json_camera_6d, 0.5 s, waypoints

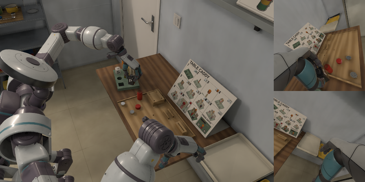R 163 264 879, 0 74 67, 96 -19 21, 119, tips 21 -14 152, 30 130 154, 6 130 155. L -33 -90 1528, 0 74 67, -93 -24 27, 33, tips 22 -29 153, 33 -82 154, 9 -83 155. Camera 1122, 0 -74 -67
{"right": {"position": [0.163, 0.264, 0.879], "rotation": [-0.280, -0.644, 0.712, 0.960, -0.188, 0.208], "gripper": 0.119, "thumb": [0.021, -0.014, 0.152], "index": [0.030, 0.130, 0.154], "middle": [0.006, 0.130, 0.155]}, "left": {"position": [-0.033, -0.090, 1.528], "rotation": [-0.363, 0.622, -0.694, -0.932, -0.241, 0.271], "gripper": 0.033, "thumb": [0.022, -0.029, 0.153], "index": [0.033, -0.082, 0.154], "middle": [0.009, -0.083, 0.155]}}

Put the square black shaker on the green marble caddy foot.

{"right": {"position": [0.162, 0.264, 0.880], "rotation": [-0.280, -0.643, 0.713, 0.960, -0.187, 0.208], "gripper": 0.119, "thumb": [0.021, -0.013, 0.152], "index": [0.030, 0.130, 0.154], "middle": [0.006, 0.130, 0.155]}, "left": {"position": [-0.085, -0.118, 1.582], "rotation": [-0.016, 0.670, -0.742, -1.000, -0.015, 0.008], "gripper": 0.018, "thumb": [0.023, -0.047, 0.149], "index": [0.033, -0.075, 0.153], "middle": [0.008, -0.074, 0.152]}}
